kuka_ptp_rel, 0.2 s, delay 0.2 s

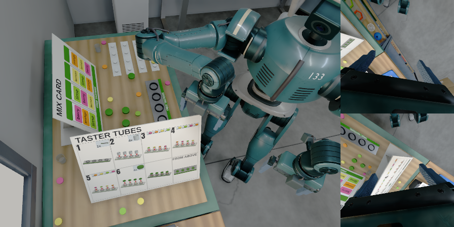R joints 90 43 -62 115 -77 115 -106, 379 -175 319, 0 0 -100, 0 100 0, 110. L joints 115 39 -102 113 -71 86 -109, 397 129 265, 0 0 -100, 0 100 0, 110. Torso joints 430. Base. Camera 760 -109 945, -46 -20 -86, -53 84 9

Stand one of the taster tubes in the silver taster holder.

R: PTP_REL {A1 -0.05, A2 0.04, A3 -0.01, A4 -0.07, A5 -0.05, A6 -0.02, A7 -0.12}
L: PTP_REL {A1 -0.03, A2 -0.09, A3 -0.02, A4 -0.12, A5 0.00, A6 0.01, A7 -0.03}
SET_base({forward 0.3, left 0.0, turn_left 0.11})
